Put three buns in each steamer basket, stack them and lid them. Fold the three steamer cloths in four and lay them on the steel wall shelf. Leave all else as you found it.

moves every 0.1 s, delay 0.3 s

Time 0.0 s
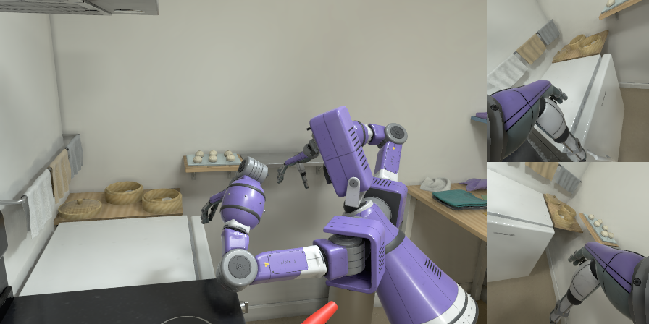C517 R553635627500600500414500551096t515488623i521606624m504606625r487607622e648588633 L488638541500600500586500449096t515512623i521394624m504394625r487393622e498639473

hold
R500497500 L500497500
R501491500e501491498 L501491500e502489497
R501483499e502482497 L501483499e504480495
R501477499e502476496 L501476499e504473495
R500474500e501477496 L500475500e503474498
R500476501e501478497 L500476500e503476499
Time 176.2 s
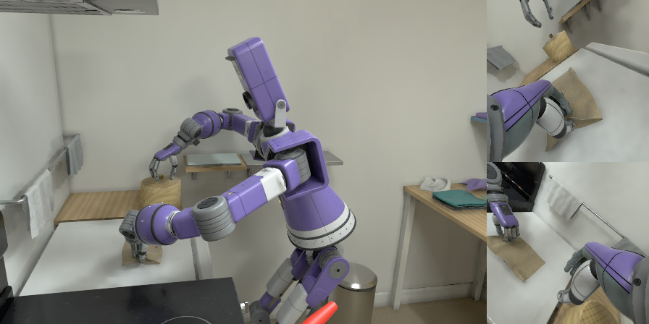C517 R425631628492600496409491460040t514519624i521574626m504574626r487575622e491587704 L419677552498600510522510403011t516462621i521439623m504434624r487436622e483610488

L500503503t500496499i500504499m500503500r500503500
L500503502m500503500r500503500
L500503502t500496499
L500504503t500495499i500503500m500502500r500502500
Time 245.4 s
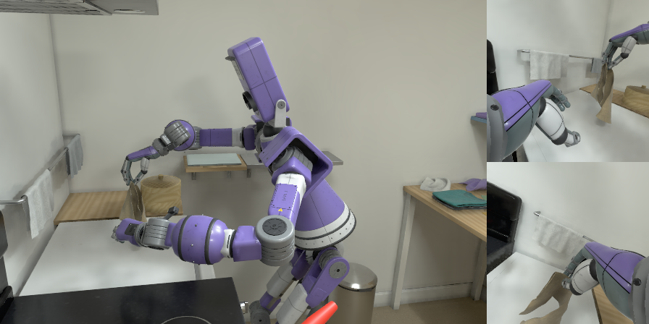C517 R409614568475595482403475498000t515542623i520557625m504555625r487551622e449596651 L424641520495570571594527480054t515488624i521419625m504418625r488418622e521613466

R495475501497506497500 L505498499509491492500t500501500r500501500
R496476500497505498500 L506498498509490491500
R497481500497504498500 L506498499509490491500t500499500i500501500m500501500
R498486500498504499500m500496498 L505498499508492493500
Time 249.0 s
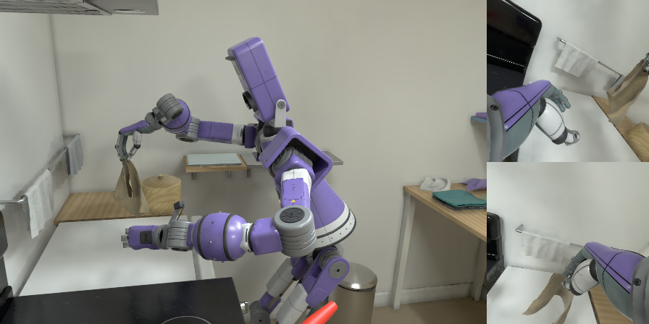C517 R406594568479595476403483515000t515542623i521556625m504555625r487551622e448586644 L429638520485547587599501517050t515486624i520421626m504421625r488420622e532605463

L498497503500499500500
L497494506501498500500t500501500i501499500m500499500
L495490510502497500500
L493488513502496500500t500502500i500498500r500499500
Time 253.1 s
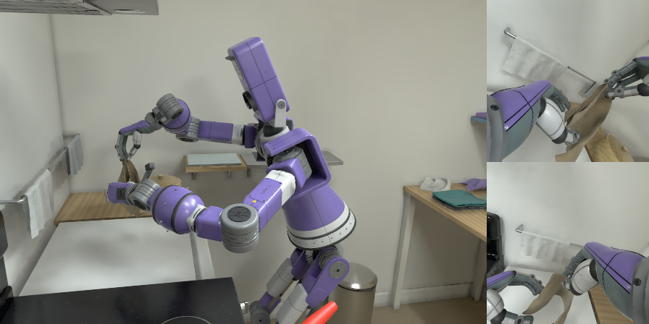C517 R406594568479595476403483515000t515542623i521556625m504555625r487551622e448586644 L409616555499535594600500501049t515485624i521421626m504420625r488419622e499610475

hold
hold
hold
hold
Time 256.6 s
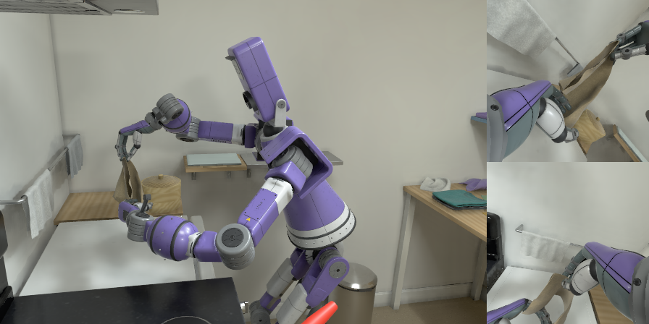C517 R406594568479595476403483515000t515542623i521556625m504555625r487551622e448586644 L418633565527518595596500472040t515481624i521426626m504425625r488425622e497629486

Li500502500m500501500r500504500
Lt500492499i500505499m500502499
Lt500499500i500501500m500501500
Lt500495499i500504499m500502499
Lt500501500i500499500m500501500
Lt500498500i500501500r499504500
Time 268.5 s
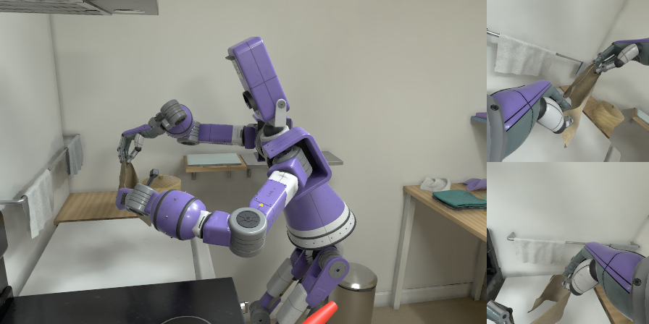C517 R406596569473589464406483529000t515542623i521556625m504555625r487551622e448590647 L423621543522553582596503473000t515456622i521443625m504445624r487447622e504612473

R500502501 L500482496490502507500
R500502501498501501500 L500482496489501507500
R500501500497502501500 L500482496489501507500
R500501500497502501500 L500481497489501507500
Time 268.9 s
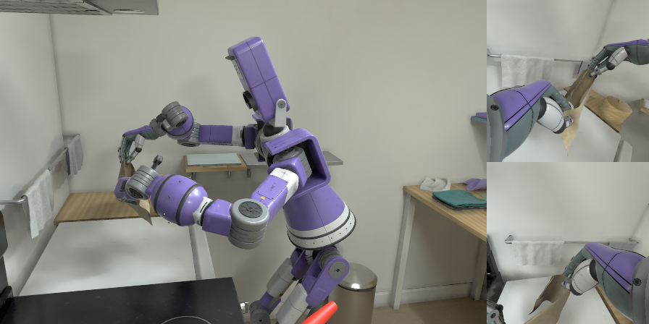C517 R406597569471587461407483533000t515542623i521556625m504555625r487551622e449592648 L423613540518568572595508469000t515456622i521443625m504445624r487447622e504604471

R500501500498502500500 L500480498490502506500
R500502501498502500500 L499480498490502506500
R500502501497502501500 L499480498489501507500
R500502501497502501500 L500480498489501507500
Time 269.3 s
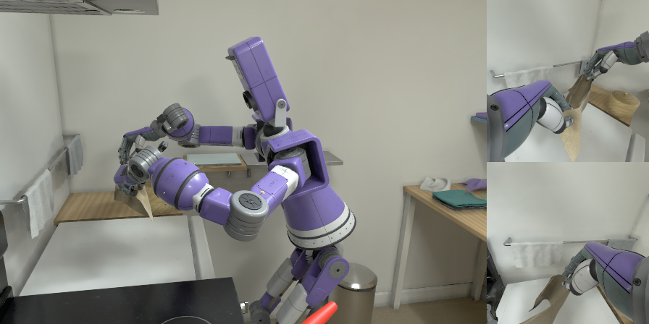C517 R406597569469586459408484535000t515542623i521556625m504555625r487551622e449593648 L423607538512578561594511467000t515456622i521443625m504445624r487447622e503600470

R500501501 L500480498490502507500
R500501501498501501500 L500480498490502507500
R500501500497502501500 L500482497490501506500
R501501500497502500500 L500482498490501506500
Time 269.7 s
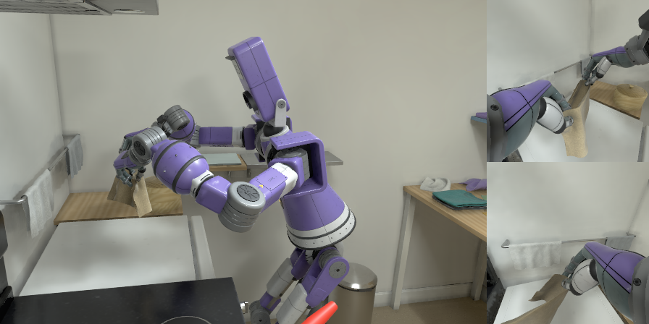C517 R405598569467584457409485539000t515542623i521556625m504555625r487551622e449595649 L422599537506587548592514463000t515456622i521443625m504445624r487447622e500594471

R501501500498502500500 L500482498489501507500
R500502501498502501500 L500484498490501506500e497486502
L500487498492501505500e498488502
R500501500499501500500 L500490498495501503500e498492502
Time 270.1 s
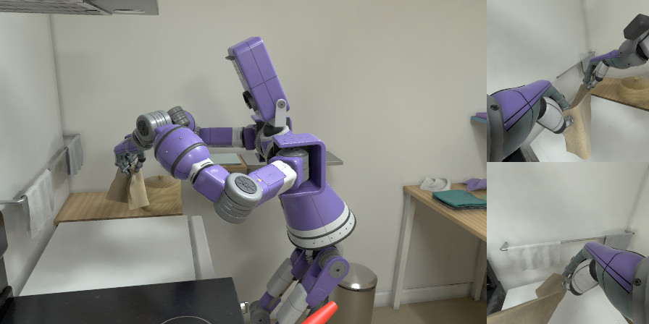C517 R406598569466582454410485541000t515542623i521556625m504555624r487551622e449596649 L422592535499594535590516459000t515456622i521443625m504445624r487447622e498589472

R500500500t501513495 L500491499497501503500
R500503500499500500500
L500498499499500501500
R499500501500500500500
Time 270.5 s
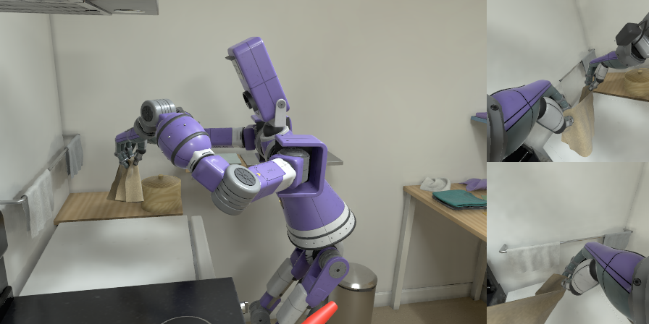C517 R406599569464581453411486543000t516542623i521557626m504554624r487551622e449596649 L422587534493597525588517456000t515456622i521443625m504445624r487447622e497585473

hold
hold
Lm500502499
hold
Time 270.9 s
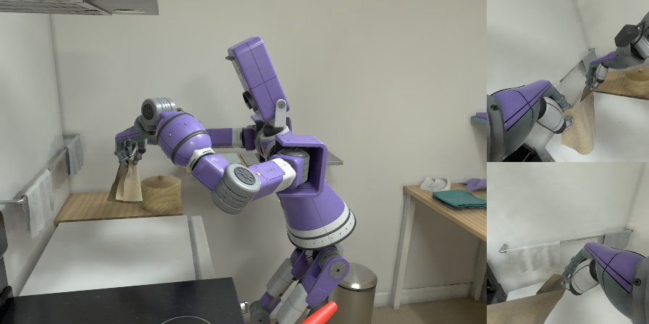C517 R405599569464581453411486543000t516542623i521557626m504553624r487551622e449597649 L422586534492597523588517456000t515456621i521442625m504444624r487447622e496584474

hold
hold
hold
hold
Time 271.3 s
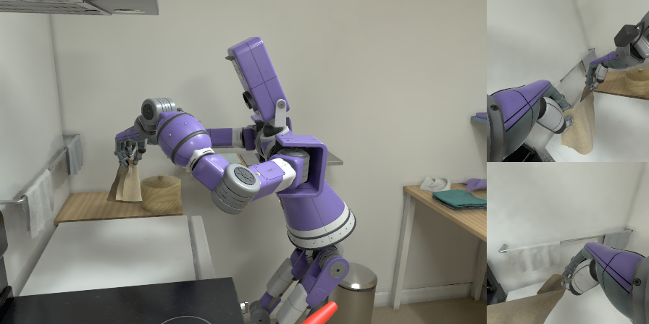C517 R405599569464581453411486543000t516542623i521557626m504553624r487551622e449597649 L422586534492597523588517456000t515456621i521442625m504445624r487447622e496584474

hold
Rt500509497i500492497m500499500r500502500
Rt499500500i500498499m500504501r500506500
Rt499493501i500503500m500507501r500508500
Rt498492501i500504500r500508500
Rt498493501i500504500
Rt499496500
Rt500493500i500506500m500506500r500506500
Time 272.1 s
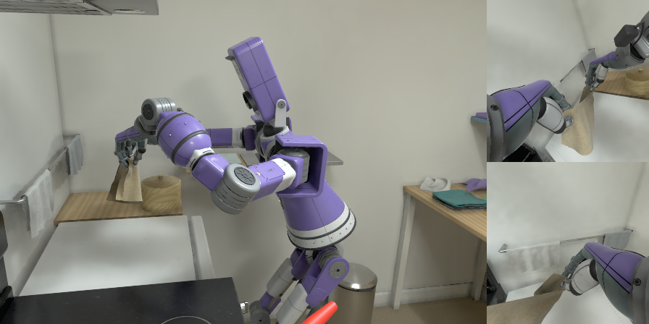C517 R405599569464581453411486543003t516539624i521557625m504557625r487556622e449597649 L422586534492597523588517456000t515456621i521443625m504445624r487447622e496584474

hold
hold
hold
hold
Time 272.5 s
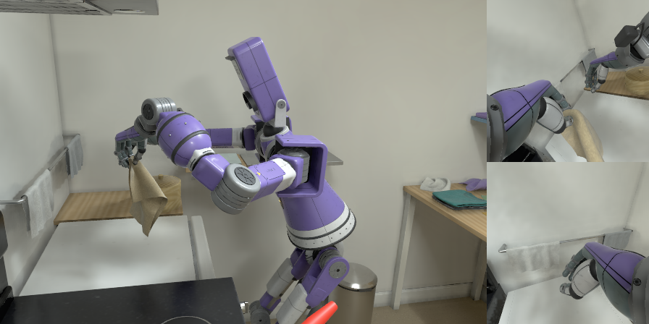C517 R405599570464581453411486543015t515531624i521562625m504561625r487562622e449597649 L422586534492597523588517456000t515456621i521443625m504445624r487447622e496584474

Rt500499500i500501500m500501500r500501500
R501499502499499500500
R501498505498498500500t500498500i500502500m500502500r500502500
R501496509497497500500t500498500i500502500m500502500r500502500
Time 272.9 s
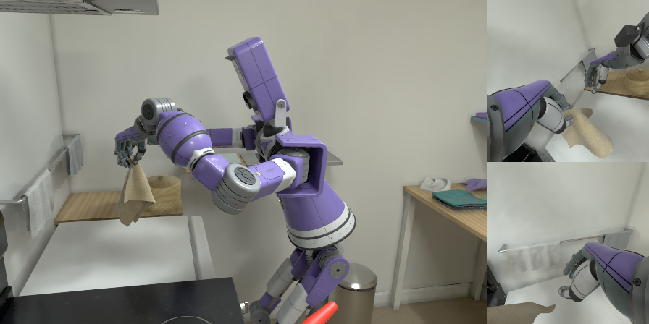C517 R405599570464581453411486543024t515527624i521566625m504566625r487566622e449597649 L422586534492597523588517456000t515456621i521443625m504445624r487447622e496584474

R501495512497496501500t500498500i500502500m500502500r500502500
R502494515496495501500t500496500i500504500m500504500r500504500 L500500500500501500500
R504494517494494501500t500498500i500502500m500502500r500502500 L500499501500502500500
R505497517493492500500t500495500i500505500m500505500r500505500e512507530 L500498501499504500500
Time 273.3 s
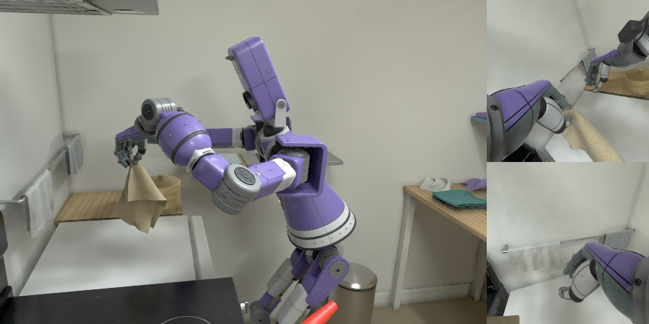C517 R406598571465580450410487541027t515526624i521568625m504568625r487568622e450598652 L422586534492597523588518456000t515456621i521443625m504445624r487447622e496584474

R505502515493491500500t500498500i500502500m500502500r500502500e514509530 L500497502499505500500
R504505511492491500500t500497500i500503500m500503500r500503500 L500497501499506501500
R503506507492491499500 L499495501499507501500
R502509504492491499500t500498500i500502500m500502500r500502500 L499496501499507501500
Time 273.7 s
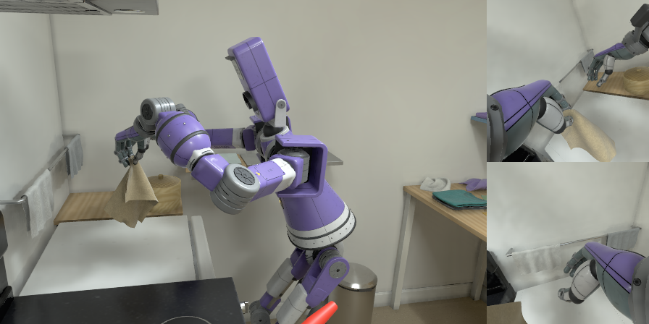C517 R407596577469575442407489534034t515522624i521571625m504571625r487572622e453600662 L422586534493597523587517454000t515456621i521443625m504445624r487447622e496584474

R502510503492491499500 L499495501499507501500
R503512503492491499500 L500496501499508501500
R504512503492491499500t501499500m500501500r500501500 L500495500499508501500
R504513502492491499500 L500495501499508501500
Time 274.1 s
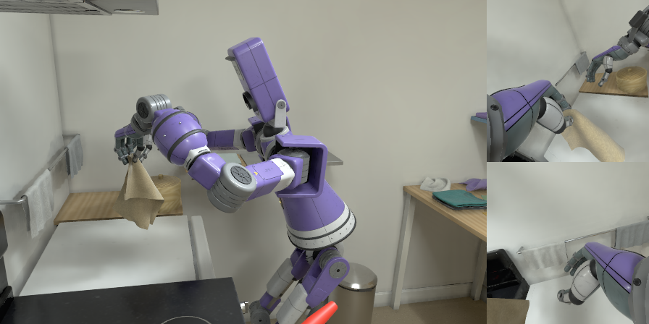C517 R409598580479568430403493523040t514520624i521574625m504574625r487575622e459606672 L421584534494597522582518445000t515456621i521443625m504445624r487447622e494584475

R504513502492491499500i500501500 L500495501499507501500
R504514502492491499500t500499500 L500496500499507501500
R504514502492491499500 L500496500499507501500
R504513502493491499500 L500495501499508501500
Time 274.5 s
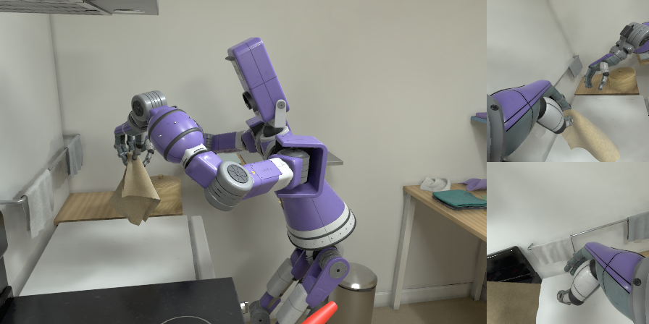C517 R410603581489560421401497511042t515519624i521575625m504576625r487576622e464612678 L421582535495598521575518436000t515456621i521443625m504445624r487447622e492583477

R503514501493491499500t500499500m500501500r500501500 L500495501499508501500
R503514501492491499500 L499496500499506501500
R504514501492491499500 L499497500499505501500
R503511502493492499500 L500497500499504500500
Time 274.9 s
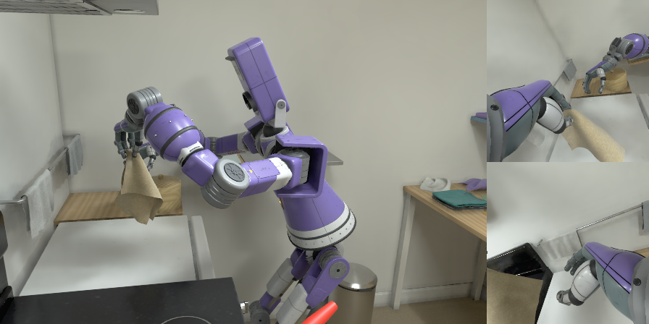C517 R413609582503551414400499496043t515518624i521576625m504576625r487576622e471617684 L421580535496598520566518427000t515456621i521443625m504445624r487447622e489582479

R503510502494493499500i500501500 L500498501499503500500
R502508501496495499500e505501503
R501505501497497499500e503500502 L500500500500501500500
R500503500498498500500e501500501
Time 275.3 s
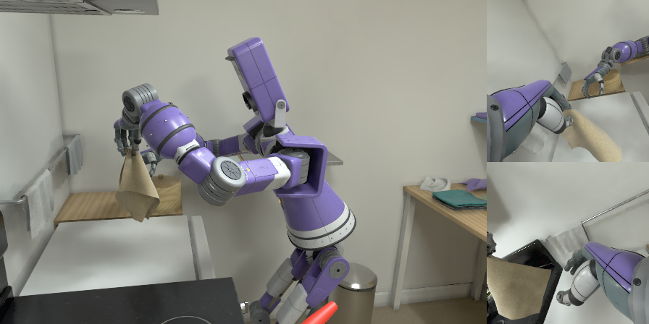C517 R414613582513542410401500485044t515517624i521576625m504577625r487577622e474619686 L421579535496598520561518423000t515456621i521443625m504445624r487447622e488582480

hold
hold
hold
hold
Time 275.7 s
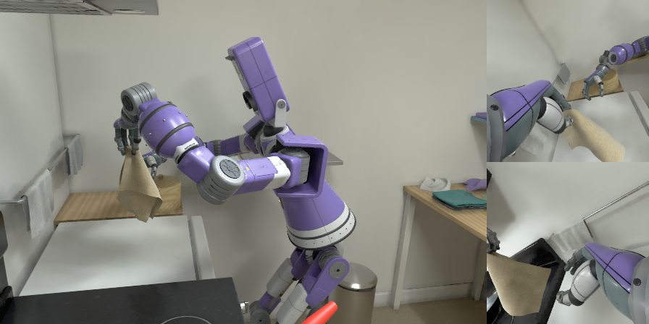C517 R415615582518537409402500480045t515517624i521577625m504577625r487577622e476620687 L421579535497598519560517422000t515456621i521443625m504445624r487447622e487581481

hold
hold
hold
hold
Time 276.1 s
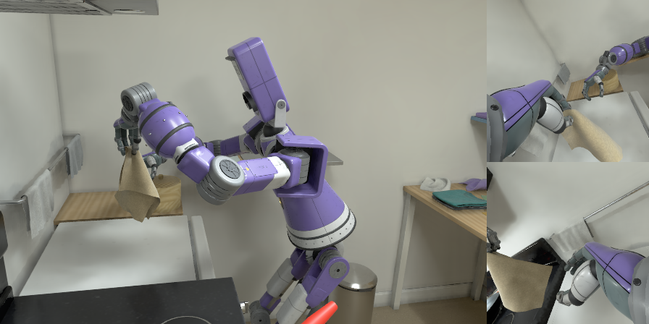C517 R415615582518537409402500480045t515517624i521577625m504577625r487577622e476620687 L421579535497598519560517422000t515456621i521443625m504445624r487447622e487581481

hold
hold
hold
hold
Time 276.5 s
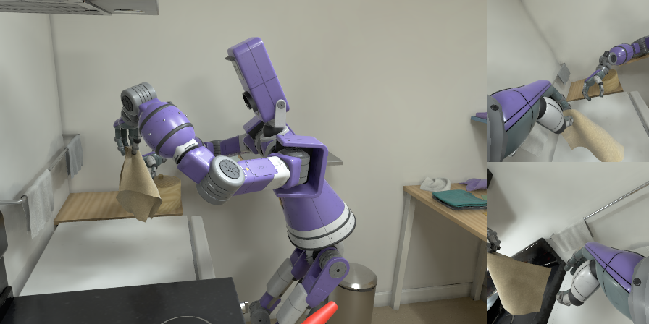C517 R415615582518537409402500480045t515517624i521577625m504577625r487577622e476620687 L421579535497598519560517422000t515456621i521443625m504445624r487447622e487581481

hold
hold
hold
hold
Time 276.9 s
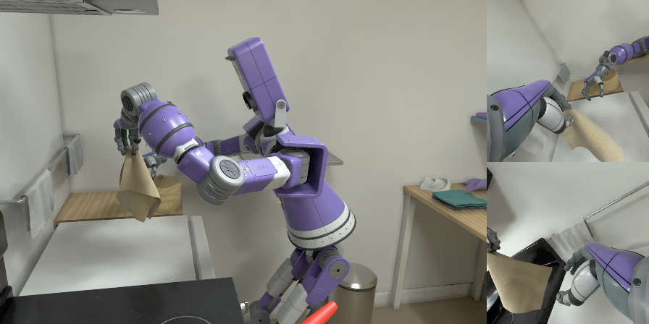C517 R415615582518537409402500480045t515517624i521577625m504577625r487577622e476620687 L421579535497598519560517422000t515456621i521443625m504445624r487447622e487581481

hold
hold
hold
hold
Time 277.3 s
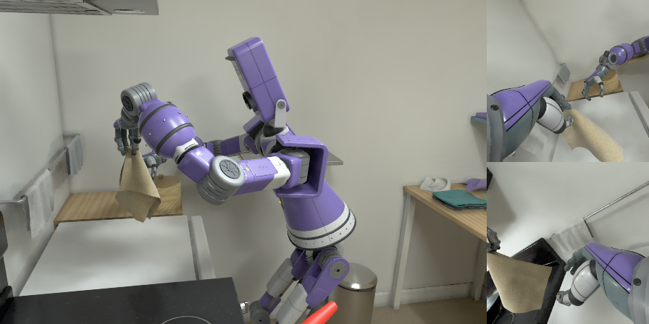C517 R415615582518537409402500480045t515517624i521577625m504577625r487577622e476620687 L421579535497598519560517422000t515456621i521443625m504445624r487447622e487581481

hold
hold
hold
hold
hold
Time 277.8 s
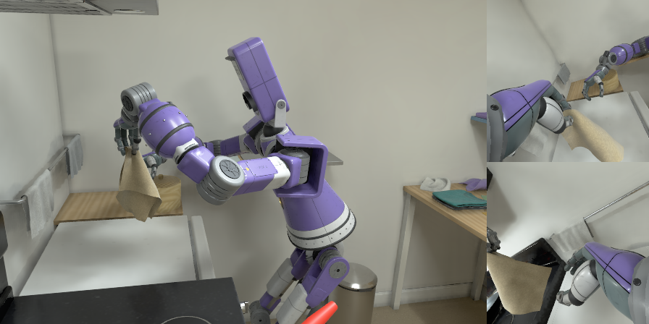C517 R415615582518537409402500480045t515517624i521577625m504577625r487577622e476620687 L421579535497598519560517422000t515456621i521443625m504445624r487447622e487581481

hold
hold
R501500500e499488505
Re498479508
Re498475509
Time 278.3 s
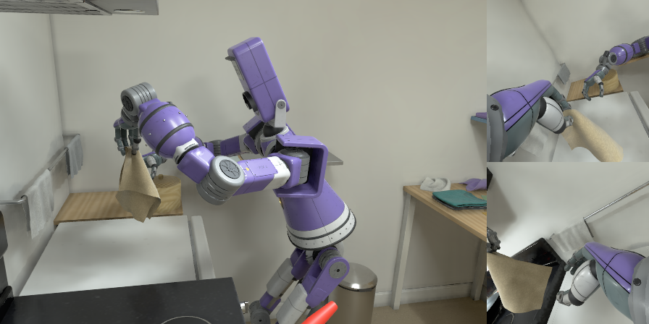C517 R415615582518537409402500480045t515517624i521577625m504577625r487577622e476620687 L421579535497598519560517422000t515456621i521443625m504445624r487447622e487581481

Re497477507
Re497478506
Re498479504
hold
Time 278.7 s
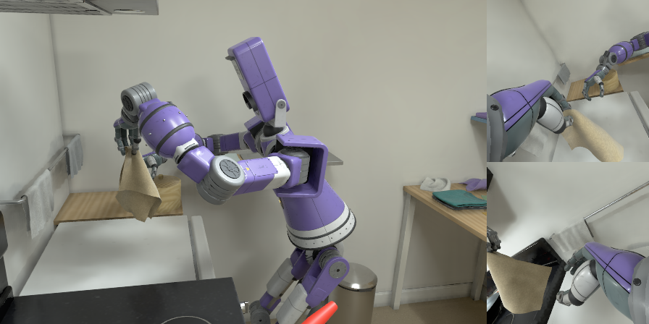C517 R415615582518537409402499480045t515517624i521577625m504577625r487577622e475613689 L421579535497598519560517422000t515456621i521443625m504445624r487447622e487581481

Re499491501
hold
hold
R500500500
